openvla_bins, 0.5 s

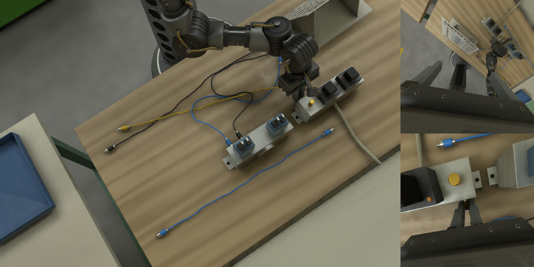R 301 -118 1117, 22 45 87, -84 54 -7, 12. L 312 -489 663, 8 25 96, -48 86 -18, 110. Base. Camera 1111, -8 -25 -96

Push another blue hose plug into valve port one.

128 128 128 128 128 128 60 128 128 128 128 128 128 255 128 128 128
